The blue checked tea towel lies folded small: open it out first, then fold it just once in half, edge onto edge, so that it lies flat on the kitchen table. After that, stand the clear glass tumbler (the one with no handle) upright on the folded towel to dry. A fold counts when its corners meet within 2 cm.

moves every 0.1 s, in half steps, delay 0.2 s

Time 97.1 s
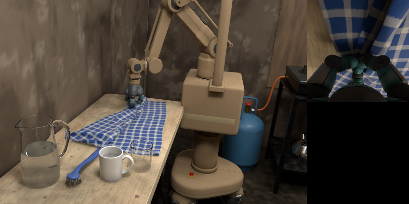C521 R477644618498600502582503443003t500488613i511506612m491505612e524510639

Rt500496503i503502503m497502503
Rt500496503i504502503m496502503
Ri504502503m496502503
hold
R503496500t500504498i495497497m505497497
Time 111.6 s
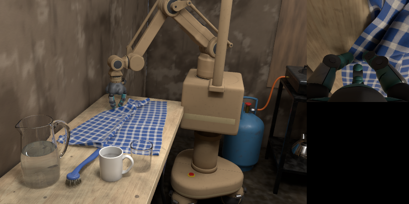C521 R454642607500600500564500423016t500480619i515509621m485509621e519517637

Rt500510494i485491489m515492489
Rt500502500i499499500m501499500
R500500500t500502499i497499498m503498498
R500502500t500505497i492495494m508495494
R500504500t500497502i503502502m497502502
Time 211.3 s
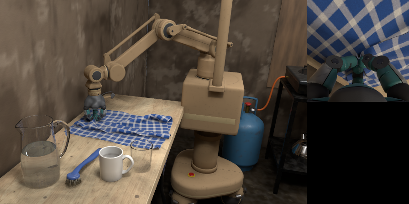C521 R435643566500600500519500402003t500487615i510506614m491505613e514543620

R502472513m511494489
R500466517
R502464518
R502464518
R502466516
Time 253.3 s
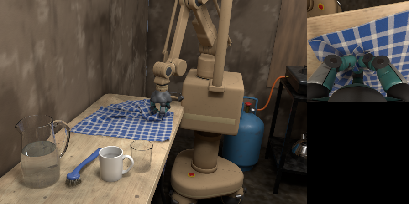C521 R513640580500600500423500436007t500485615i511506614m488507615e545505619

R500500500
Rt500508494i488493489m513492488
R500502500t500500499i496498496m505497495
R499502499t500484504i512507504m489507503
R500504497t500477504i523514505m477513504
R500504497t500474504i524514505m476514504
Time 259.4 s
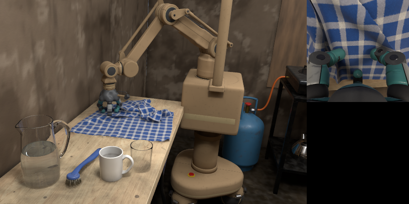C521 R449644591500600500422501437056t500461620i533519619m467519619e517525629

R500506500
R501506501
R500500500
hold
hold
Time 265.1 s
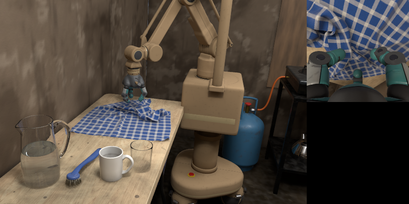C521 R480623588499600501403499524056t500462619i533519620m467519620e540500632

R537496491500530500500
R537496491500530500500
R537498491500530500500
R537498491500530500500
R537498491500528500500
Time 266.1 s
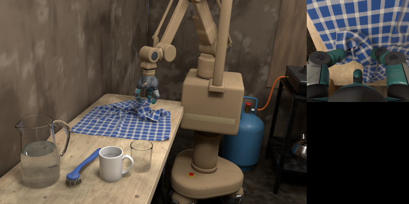C521 R497622583500600501425499567056t500462619i533519620m467519620e547496631

hold
hold
hold
R510520498
R520538497
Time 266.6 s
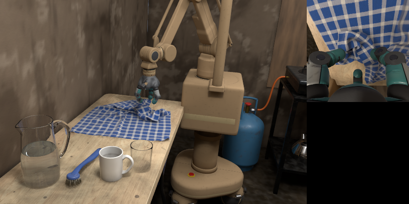C521 R498622583501600501426500568056t500462619i533519620m467519620e547496631

R521546495
R518538495
R511522497
R504508499
R501500501
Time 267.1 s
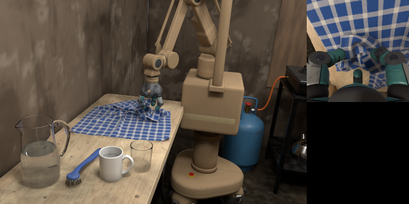C521 R502631582500600501426500568056t500462619i533519620m467519620e545501626

hold
R503500500
R513506498
R524512498
R525518500
R523522500
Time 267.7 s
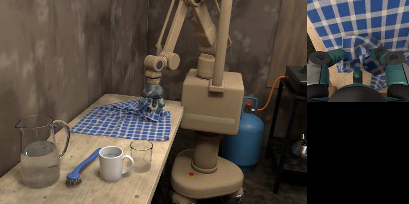C521 R504633582501600501426500568056t500462619i533519620m467519620e544501625

R514522500
R508520500
R503512500
hold
hold
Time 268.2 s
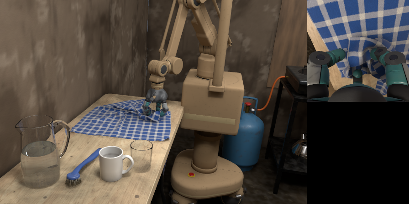C521 R508638582500600501426500568056t500462619i533519620m467519620e544505621

R501500501
Rt500501500i498499500m502499500
Rt500505500i495497500m505497500
Rt500508500i492495500m508496500
Rt500511500i490494500m510494500
Rt500510500
Rt500506498i492495496m508495496
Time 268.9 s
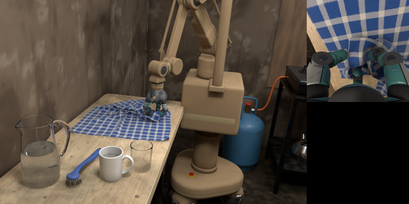C521 R508638582501600501426500568045t500467620i529517620m471516620e543505621

Rt500512494i483490489m517490489
Rt500517489i477487481m522487481
Ri481489485m518490485
Rt500508495i490494492m510494492
Rt500505498i495497497m506497497
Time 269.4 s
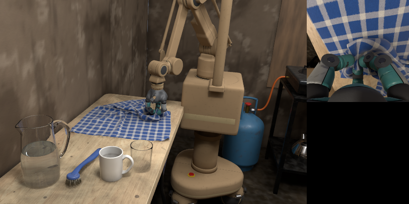C521 R508638582501600501426500568004t500484613i509505610m491505610e543505621

Rt500504498i496498497m505497498
Rt500503498i497498498m504498498
Rt500504498
R500496500t500508495i492495493m508495493
R500494500i491495492m509495492
Rt500508494i491495491
R500498500t500509494i491495491m510494491
R500494497
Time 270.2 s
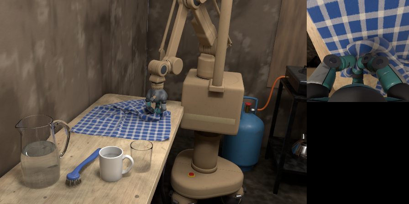C521 R508638582501600501426500568004t500484615i509505612m491505612e544504621

R500490494
R500486489i490494491
R500482483t500509493
R501476479
R500472477
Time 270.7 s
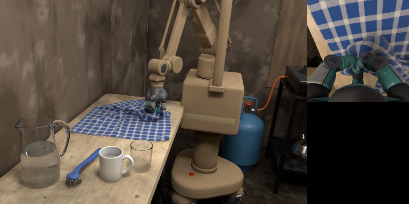C521 R508636580501600501426500568004t500485615i509505612m491505612e545503622

R500474477t500510493
R500478480i490494490
R500484486
Rm511494490
hold
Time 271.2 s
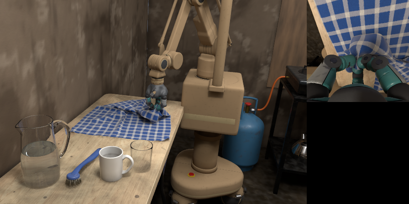C521 R508629574501600501426500568003t500485616i509505613m491505613e548500623

hold
R501480496499492501500
R503462489499482501500
R505450486500476500500
R504452484500474500500
R504460479500474500500
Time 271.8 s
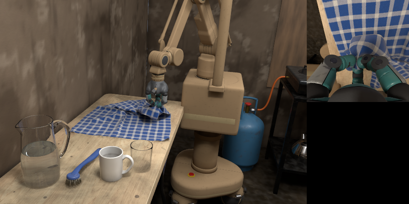C521 R508623572500600501420500560003t500485616i509505613m491505613e552497626

R505474472500476500500
R505492463500476500500
R505506457500474500500
R506514453500474500500
R508520452500474500500
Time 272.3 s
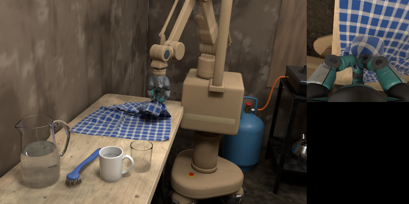C521 R509617564500600501408500540003t500485616i508505613m491505613e554496625

R508524452499476501500
R508526455499476501500
R508528457500476500500
R506528462500478500500
R508530463499478499500
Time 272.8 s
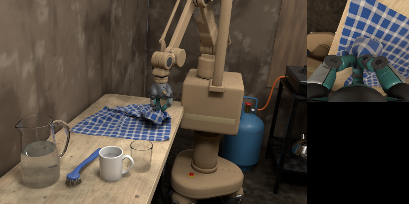C521 R511623553499600501402499520003t500485616i508505613m491505613e553502618

R508530466499478499500
R508530466500478500500
R509530464500480500500
R511530466500484500500
R509530467500488500500
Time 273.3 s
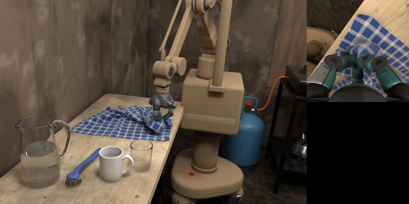C521 R513632542500600501400500499003t500485616i508505613m491505613e551511608

R508526469499490501500
R507522473497492500500i490494490
R504514484499496499500
hold
hold
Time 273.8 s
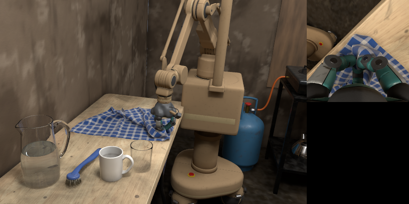C521 R515639535499600500400500491003t500485616i508505613m491505613e551518603

hold
Rt500508494i492495492m509495492
Rt500499499i502501500m499501500
Rt500488503i514508505m487508505
Rt500484504i518511507m482510507
Rt500485504i518510506m482510506
Rt500492502i511506503m489506503
Ri505503501m495503501
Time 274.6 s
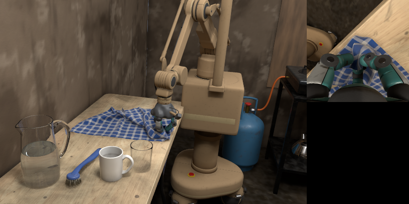C521 R515639535500600500400500491021t500476618i517510616m483510616e551518602

hold
hold
hold
R500470503
R494442506
R476436522
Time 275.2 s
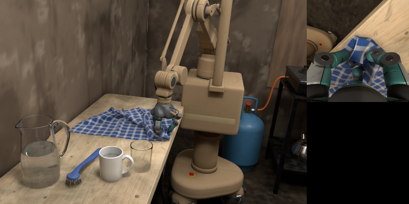C521 R515637535500600500400500491042t500468620i527516619m473516619e551516603

R455452537
R440470548
R433480552
R429486553501500501500
R427490555
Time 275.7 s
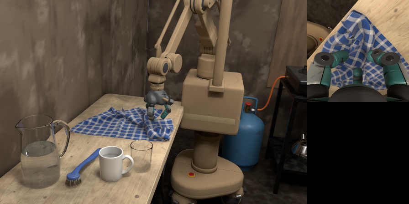C521 R505626543500600500400500491042t500468620i527516619m473516619e550509611

R430494555
R430496555
R430500555
R430506555
R430508555
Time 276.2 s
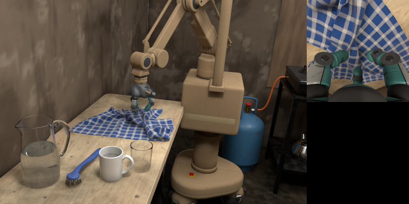C521 R487624557500600500400500491042t500468620i527516619m473516619e542508618

R429508556
R429506556
R430506555
R430508555
R430508555
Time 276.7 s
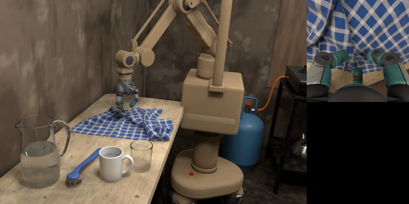C521 R466626573500600501400500491042t500468620i527516619m473516619e532511625

R432508556
R434510553
R443520545
R455532535
R475542520
